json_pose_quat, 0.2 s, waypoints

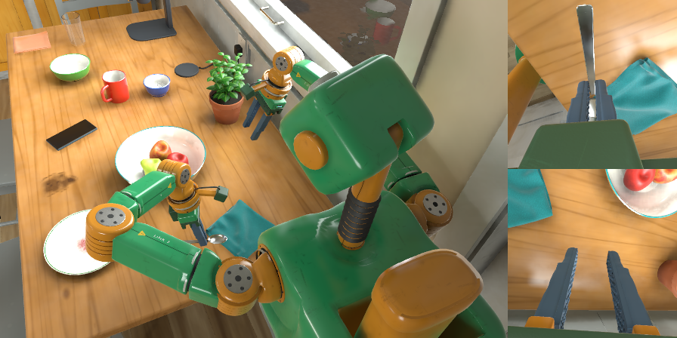R 521 -42 224, 22 26 -94, 97 8 25, 33. L 347 157 84, -7 -18 -98, 95 -31 -1, 6. Camera -220 303 916, 63 -30 -72, -41 -91 3
{"right": {"position": [0.521, -0.042, 0.224], "rotation": [0.005, -0.655, -0.736, -0.173], "gripper": 0.033}, "left": {"position": [0.347, 0.157, 0.084], "rotation": [0.051, 0.806, 0.583, -0.082], "gripper": 0.006}}

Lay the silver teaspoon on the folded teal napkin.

{"left": {"position": [0.359, 0.106, 0.083], "rotation": [0.058, 0.814, 0.572, -0.087], "gripper": 0.000}}
